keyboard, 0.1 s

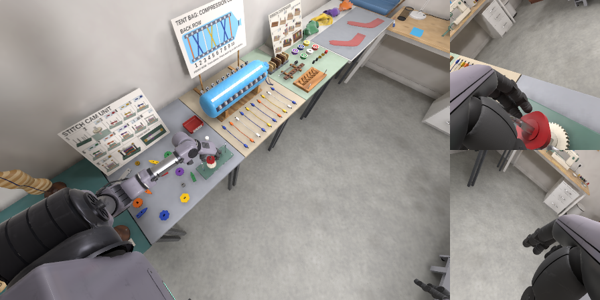R 509 587 -157, 0 100 0, 71 0 71, 96, tips 15 -12 123, 26 105 124, 5 106 125, -16 106 122, -40 102 103. L -77 814 379, 0 100 0, -97 0 -25, 46, tips 15 -15 124, 23 -77 125, 5 -75 125, -12 -43 56, -28 -40 51. Base. Head 45 62. Camera 899, 0 88 47, 100 0 0

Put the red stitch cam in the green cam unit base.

L> z2 index 0 -1 0 middle 0 -1 0
